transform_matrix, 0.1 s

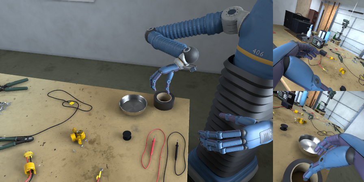R 580 -184 98, 37 14 -92, 83 -49 26, 62, tips 15 2 143, 23 79 143, 6 79 142, -10 81 137. L 729 241 294, 27 -87 -40, -96 -25 -12, 116, tips 15 27 139, 23 -111 142, 6 -111 142, -11 -111 137. Camera 1155 482 749, -42 -68 -60, -85 53 0
right matrix: 0.417 0.830 0.371 0.580 0.859 -0.493 0.139 -0.184 0.298 0.260 -0.918 0.098; gripper: 0.062; thumb: 0.015 0.002 0.143; index: 0.023 0.079 0.143; middle: 0.006 0.079 0.142; ring: -0.010 0.081 0.137
left matrix: -0.005 -0.962 0.274 0.729 -0.417 -0.247 -0.875 0.241 0.909 -0.119 -0.400 0.294; gripper: 0.116; thumb: 0.015 0.027 0.139; index: 0.023 -0.111 0.142; middle: 0.006 -0.111 0.142; ring: -0.011 -0.111 0.137

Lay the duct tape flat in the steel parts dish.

right matrix: 0.430 0.820 0.379 0.582 0.853 -0.506 0.129 -0.194 0.297 0.268 -0.917 0.098; index: 0.023 0.080 0.143; middle: 0.006 0.080 0.143
left matrix: -0.006 -0.962 0.274 0.729 -0.417 -0.247 -0.875 0.241 0.909 -0.120 -0.400 0.294
